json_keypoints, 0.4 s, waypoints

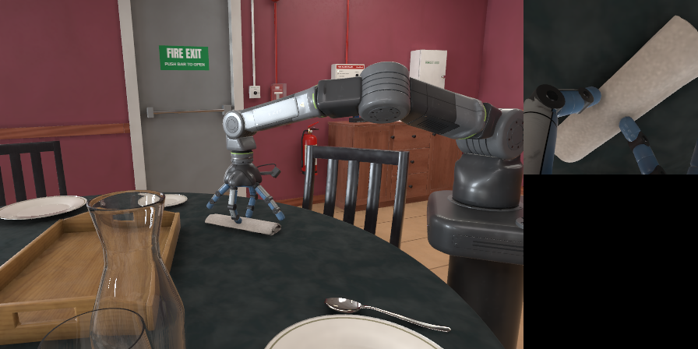R 606 164 30, 0 1 -100, 11 99 1, 34, tips 0 -25 147, 115 0 129, 0 24 146, -115 0 129. Camera 172 1019 347, 39 -90 -21, -92 -40 -2
{"arm": {"points": [605.8, 163.2, 149.7, 603.0, 137.6, 29.5, 608.9, 190.8, 29.9], "thumb": [0.0, -25.0, 146.6], "index": [114.6, -0.1, 128.7], "middle": [0.0, 24.5, 146.2], "ring": [-114.6, -0.1, 128.7]}}

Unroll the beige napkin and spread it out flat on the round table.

{"arm": {"points": [605.8, 163.1, 149.9, 603.7, 143.3, 29.7, 608.2, 184.9, 30.0], "thumb": [0.0, -17.4, 146.7], "index": [115.1, -0.1, 128.6], "middle": [0.0, 19.1, 146.3], "ring": [-115.1, -0.1, 128.6]}}
